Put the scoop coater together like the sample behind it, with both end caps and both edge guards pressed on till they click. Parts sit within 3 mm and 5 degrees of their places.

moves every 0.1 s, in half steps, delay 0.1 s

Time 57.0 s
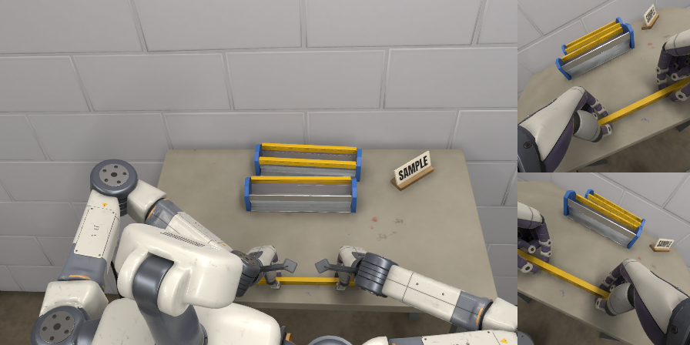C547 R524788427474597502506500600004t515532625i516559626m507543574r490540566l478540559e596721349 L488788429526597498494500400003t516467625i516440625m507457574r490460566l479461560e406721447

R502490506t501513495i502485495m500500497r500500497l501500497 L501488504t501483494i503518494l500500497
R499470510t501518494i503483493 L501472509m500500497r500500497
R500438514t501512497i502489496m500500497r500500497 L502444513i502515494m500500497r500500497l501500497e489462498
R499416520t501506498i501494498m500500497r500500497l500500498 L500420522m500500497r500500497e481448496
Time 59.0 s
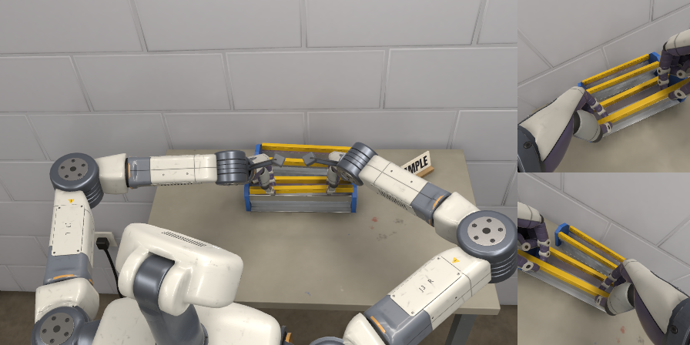C547 R523767481479598501507501600002t516533624i516555625m507545563r490543556l478542551e581707390 L487769484530595498493500400001t516465624i516443625m507455563r490458556l478458551e389714446

Rt500506498i501494498
Rt500507498
Rt500508498i501493498
R501502502 L500504500499500498500
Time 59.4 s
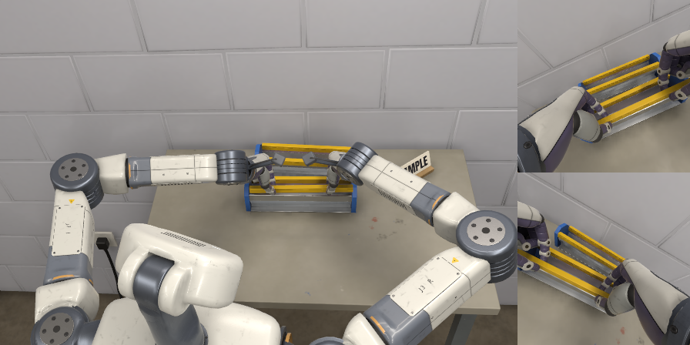C547 R523767482479598501507500600002t516533624i516555625m507545564r490543557l478541552e581707390 L487769484530595498493500400001t516465624i516443625m507455563r490458556l478458551e389714446

R502504503501498497500e496494505 L503510501499498496500
R502508503499498496500 L501514502
R498510501499498496500 L497514499501498497500
R493512500 L494514499501500497500
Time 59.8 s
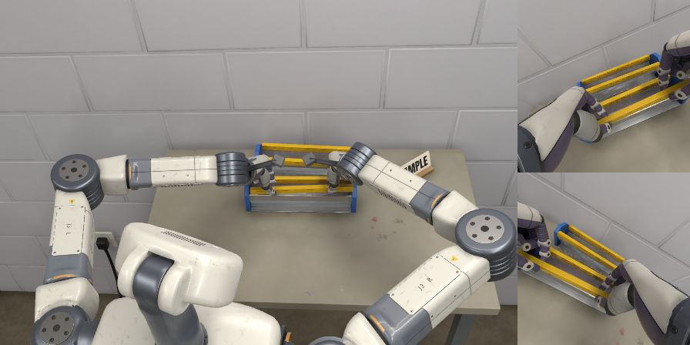C547 R523768482480598501506500600002t515533624i516556625m507545564r490543557l478541552e580707391 L488770485532595498494500400001t516465624i516443625m507455563r490458556l478458551e388716446

R491510501 L493510500
R494512502501500502500t500506499 L494508502499500503500
R497518499501500504500 L498508501500500507500
R503522498500500507500 L503510501500500507500
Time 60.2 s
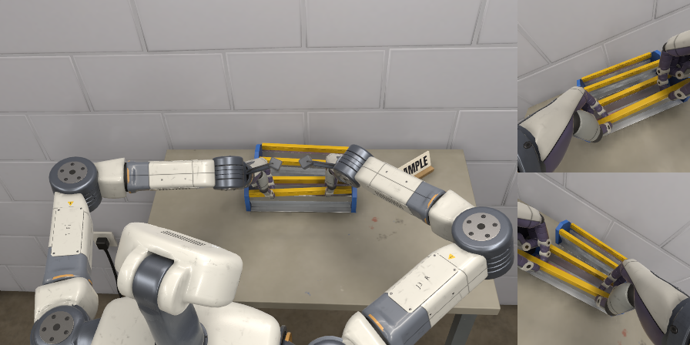C547 R522771482480598501506500600002t515533624i516556625m507545564r490543557l478541552e580708392 L486773485532595498494500400001t516465624i516443625m507455563r490458556l478458551e388717446

R504520499501500509500t501506498i501494498m500500501l501500501 L504512499500500507500
R503518501r500500501 L504512499502500506500
R503518501501500504500t501505498i501495498m499500502 L504514499501500504500
R502514499r500499501l501500501 L503512501
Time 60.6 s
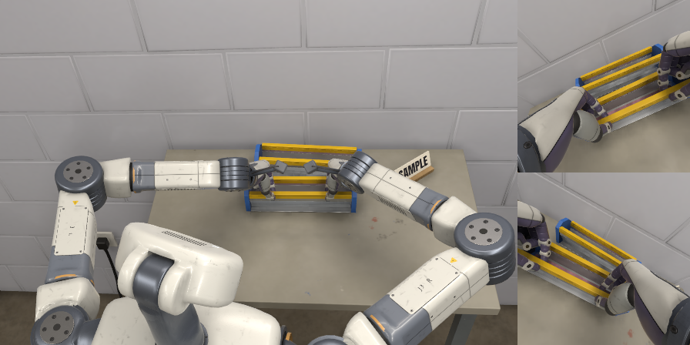C547 R522775482476597502506500600002t515532624i516555625m507545565r490542558l478541552e581711391 L487775485527596499494500400001t515465624i516444625m507455563r490458556l478458551e390717447

R500512500t501508498i501494498 L501512502
R501506502t500510498i501491497m500500499r500500499 L502506503
R501496502t501512497i502489496m500500498l500500499 L501498502
R501492502t501513496i502487495r500501498l500501498 L503492501
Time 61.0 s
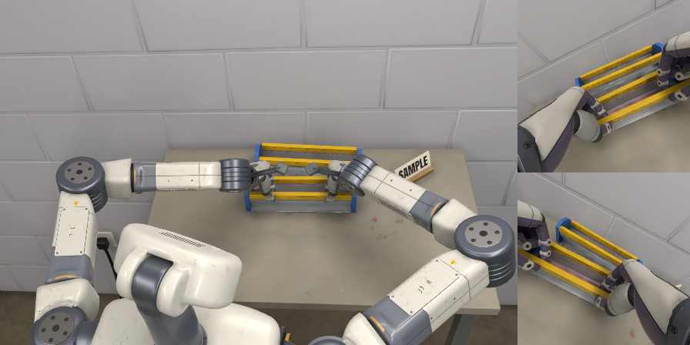C547 R522775482475597502506500600002t516533624i516555625m506545565r490542558l479541553e581711391 L487775485527596498494500400001t515465624i516444625m507455563r490458556l478458551e390717447

R503490501t501512496i502489496m500500498r500501498 L503490501
R502490499t500507498i500493498 L504490499
Ri501493498 L502492499
Rt500507498i501491497
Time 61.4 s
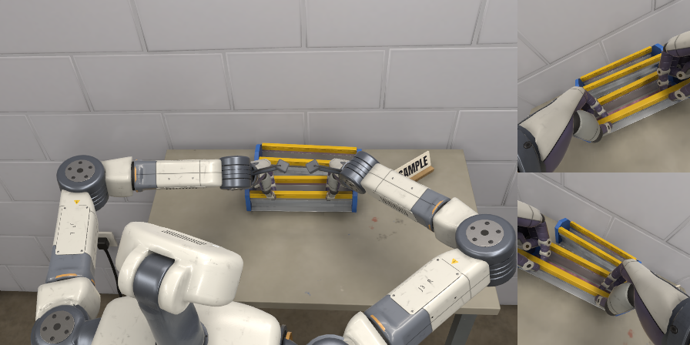C547 R523774482475597502506500600002t515533624i516556626m506545563r490543556l478542551e582711391 L487774485526596498494500400001t515465624i516443625m507455563r490458556l478458551e391716447

Rt501505499i501492498
Ri501493498m500500501r500500501l500499501
Rt501505499m500500502
Rt501505499i501495498r500499502l501499502
R499498498t501504499m500500502r500499502
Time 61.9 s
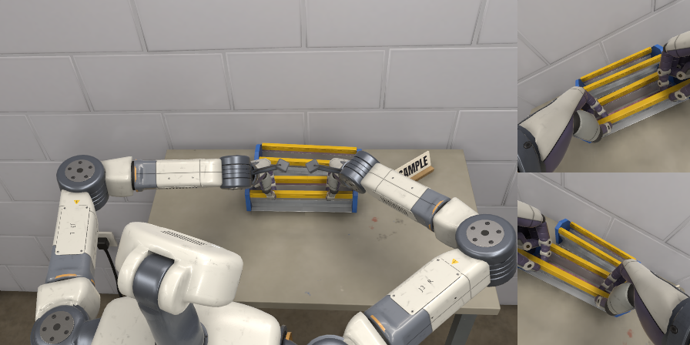C547 R523773482475597502506500600003t515533624i516556626m506545565r490542559l479541553e582711391 L487773485527596498494500400001t515465624i516443625m507455563r490458556l478458551e391716447

Rm500499502r500499502l501500502
Ri501495498m500499502
Rr500500501
Rt501506498i501493497
Rt501508498i501490497m500501499r500500499l500500499
Rt501507498i501492497 Lt502488496i502511496r500499500
R497502499t500502499i500497499m500500499 L499502498t501496499i501504499
Rt500499500i500502500m500499501r500500501l500500501 Lt500501500i500499500r500501500
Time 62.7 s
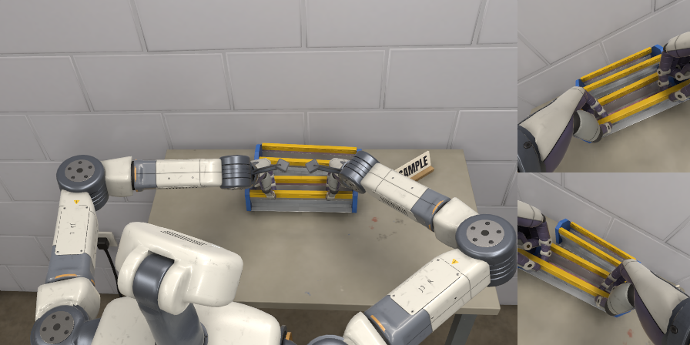C547 R523774482475597502506500600002t515532624i516556625m506545566r490542559l478541553e582711391 L487773485527596498494500400001t515465624i516443625m507455563r490457556l478458551e391716447

R497488499t500497500i500504500 L500490500t500503500i500497500r500501500
R499468498t500495500i499506500e499480496 L499468498t500505500i499495500e498476497
R507438488t500488500i499514500m500500502r500500502l500500502e505470482 L492438488t500512500i499488500m500500502r500501504l500501504e489460495
R513418470t500491500m500500502r500498503e516468463 L482420469t500510500m500501507l500501503e474454491
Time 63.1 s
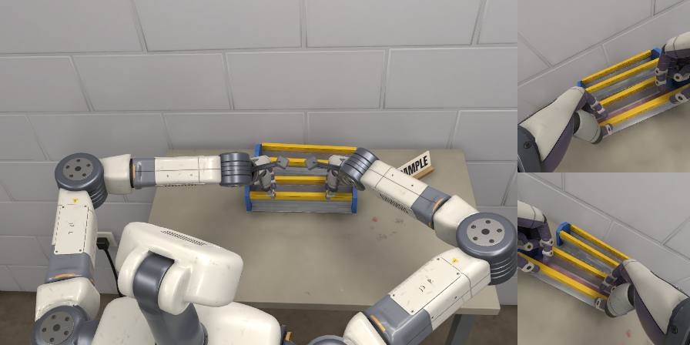C547 R523767481475597502506500600012t515526624i516562625m506544568r490542560l478541555e582707389 L487767484527596498494500400010t515471624i515437625m507455564r490459557l478459552e390712446

R527420439t500496500m500500502r500498504 L462420443m500501505r500501507l501502506e454454485
R537434418m500500502l500500502 L446432423t500502500i500497500m499500506l500501503e439458481
R539450414m500500502r500500502 L442448421m499500505r500500504l500500503e438468479
R533462423m500500502r500500502 L452460431l500500502e451472480
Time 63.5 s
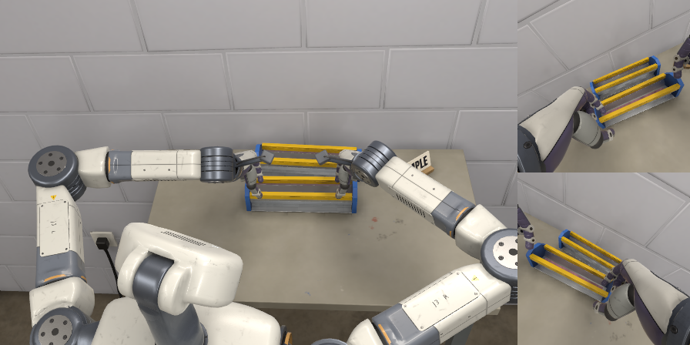C547 R529753467475597502506499600020t515522624i515571625m506543570r490540564l478541557e589705374 L477753470527596499494501400021t515478624i515429625m506456571r490460564l478460557e379704442

R524476446m500500502l500500501 L468476452r500500502
R515484468m500500502l501498502 L481486472m500500502
R507494486m500500502 L492494488l501500501
Rm500500502
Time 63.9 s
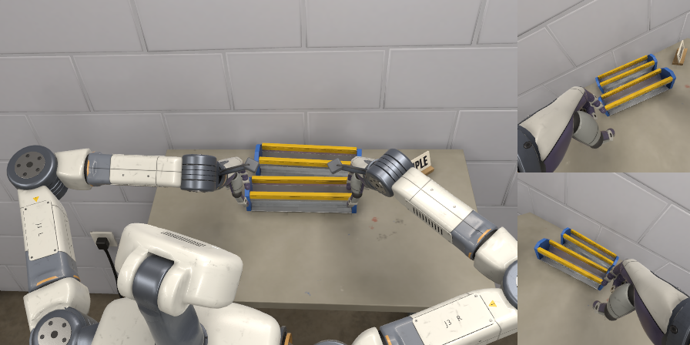C547 R533749459475597502506500600020t515522624i515571625m506543573r490540566l479539559e592706365 L472749463527596499494500400020t515478624i515429625m506457574r490460566l478461559e374701440

hold
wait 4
R501500502
hold
hold
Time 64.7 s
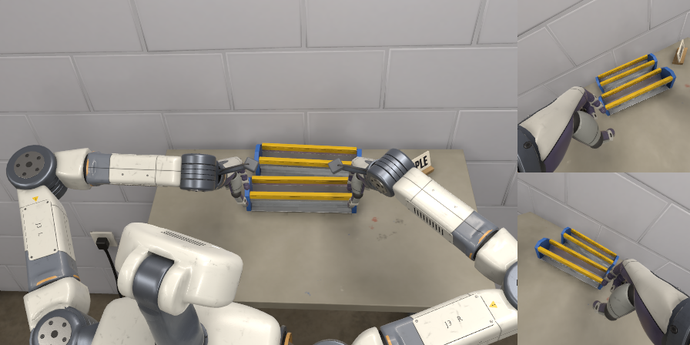C547 R533749459475597502506500600020t515522624i515571625m506543574r490540566l479539559e592706365 L472749463527596498494500400020t515478624i515429625m506457574r490460566l479460559e374701440

hold
hold
hold
hold
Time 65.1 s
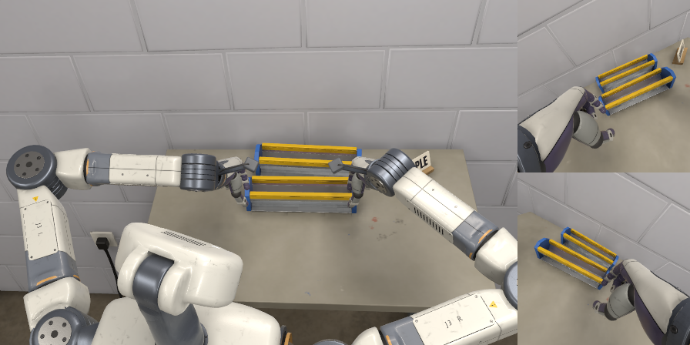C547 R533749459475597502506500600020t515522624i515571625m506543574r490540566l479539559e592706365 L472749463527596498494500400020t515478624i515429625m506457574r490460566l479460559e374701440

hold
hold
hold
hold
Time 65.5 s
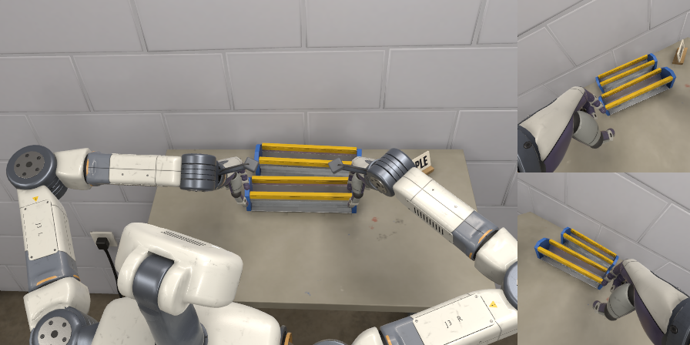C547 R533749459475597502506500600020t515522624i515571625m506543574r490540566l479539559e592706365 L472749463527596498494500400020t515478624i515429625m506457574r490460566l479460559e374701440

done
